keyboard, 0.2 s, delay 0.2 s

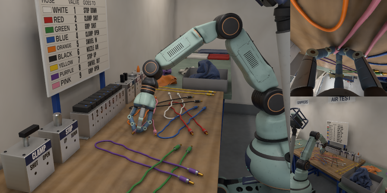R -32 447 969, -25 87 -43, 85 -2 -53, 5, tips 0 -18 145, 4 4 144, -5 5 145. Base. Camera 461, 0 30 95, 100 1 0

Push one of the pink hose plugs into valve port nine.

> a4 r24 w24 e9 z19 thumb 0 -4 3 index 5 3 7 middle -5 3 8
